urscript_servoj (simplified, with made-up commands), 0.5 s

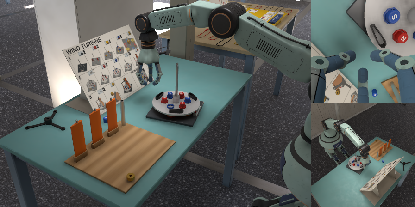R joints 8 54 43 3 77 -125, 637 -78 109, -7 4 -100, -45 89 7, 28, tips 0 -22 147, 19 11 147, -20 11 146. Torso joints 230. Base. Camera -2 970 713, 44 -75 -50, -86 -50 0
servoj([0.1312, 0.9437, 0.7559, 0.0545, 1.3462, -2.1821])
rq_move(204)
set_thumb([0.000, -0.022, 0.147])
set_index([0.019, 0.011, 0.147])
set_middle([-0.020, 0.011, 0.146])
set_torso([0.230])
set_base([0.000, 0.000, 0.0000])

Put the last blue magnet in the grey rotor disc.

servoj([0.0832, 0.9505, 0.7365, 0.0426, 1.3255, -1.8245])
rq_move(205)
set_thumb([0.000, -0.021, 0.147])
set_middle([-0.020, 0.010, 0.146])
